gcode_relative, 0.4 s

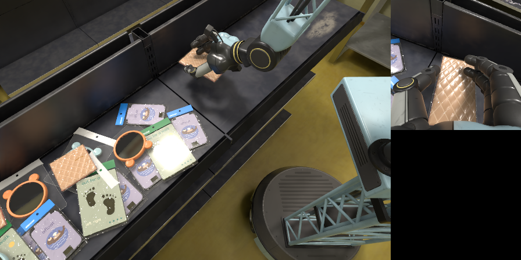R 335 622 108, 51 64 -57, 84 -51 18, 52, tips 0 -48 175, 30 27 176, 0 27 176, -30 61 178. Camera -266 609 670, 50 2 -87, 1 -100 -2

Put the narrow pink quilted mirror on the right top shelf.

G91 G1 X43.0 Y-50.3 Z-36.4 A0.0 B-0.3 C-7.4 S37.9
